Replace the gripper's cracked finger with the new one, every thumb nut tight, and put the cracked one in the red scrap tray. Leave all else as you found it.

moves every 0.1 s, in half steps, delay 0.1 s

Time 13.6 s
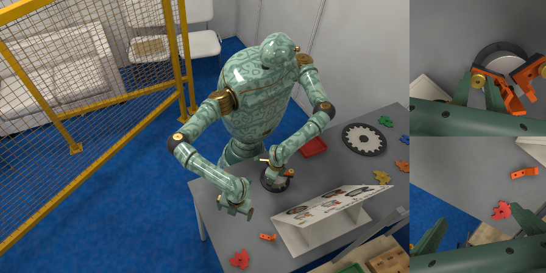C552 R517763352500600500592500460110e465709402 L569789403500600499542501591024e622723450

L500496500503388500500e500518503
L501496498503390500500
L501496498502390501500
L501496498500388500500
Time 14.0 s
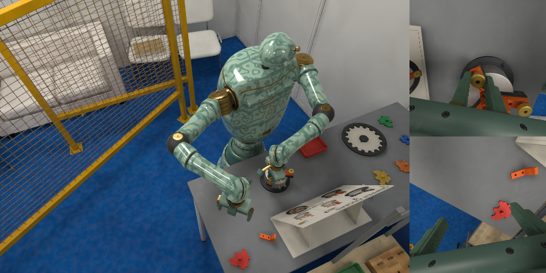C552 R517763352500600500592500460110e465709402 L569789403500600500465500594024e622726450

L501496498502388501500
L501496498502390501500
L501496498502390501500e499520502
L502496497502388501500
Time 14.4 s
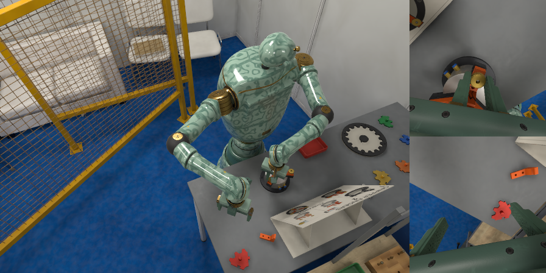C552 R517763352500600500592500460110e465709403 L569789403500600500408500540024e622729450

L502496497502388501500
L502496497502390501500e496520502
L502496497500390500500
L502496497501390498500e496508502
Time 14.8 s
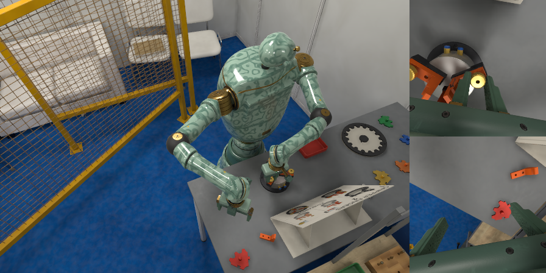C552 R517763352500600500592500460110e465709403 L569789403500600500407500463024e622734451

L502496497501388498500e498496499
L504496498501390498500
L504496498501390498500e500496500
L504496498503390500500e500492500
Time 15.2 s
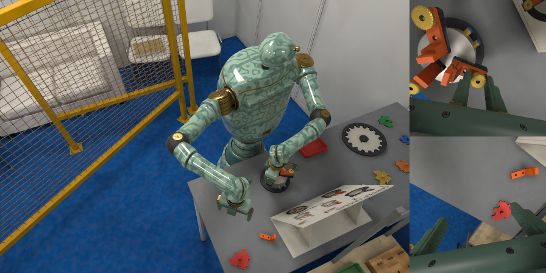C552 R517763352500600500592500460110e465709402 L569789403500600500462500408024e622735451

L504496498503390500500
L504496498501390498500e500492497
L504496498501396498500
L504496498503432500500
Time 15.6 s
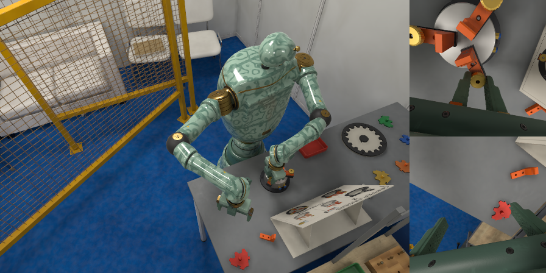C552 R517763352500600500592500460110e465709402 L569789403500600499539499408024e622735451

L504496498503474500500
hold
L504496498500500500500
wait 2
L502500501500500500500
